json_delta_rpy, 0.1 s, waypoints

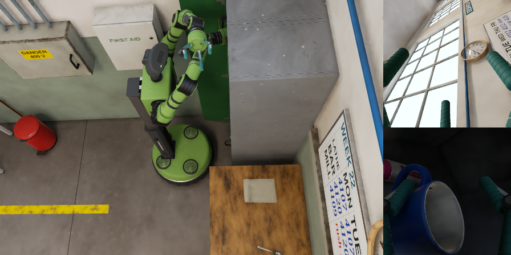R 548 179 702, 93 32 -17, 16 6 98, 89. L 330 -194 1003, 9 -98 17, 10 -17 -98, 102. Camera 445 -985 2159, -11 39 -91, 99 1 -12

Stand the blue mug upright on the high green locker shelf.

{"right": {"position": {"x": -0.1, "y": 0.1, "z": -8.0}, "rotation": {"roll": 0.0, "pitch": -0.1, "yaw": 0.6}, "grip": 0.71}, "left": {"position": {"x": -0.3, "y": -0.5, "z": -1.0}, "rotation": {"roll": 0.3, "pitch": -0.1, "yaw": 0.0}}}
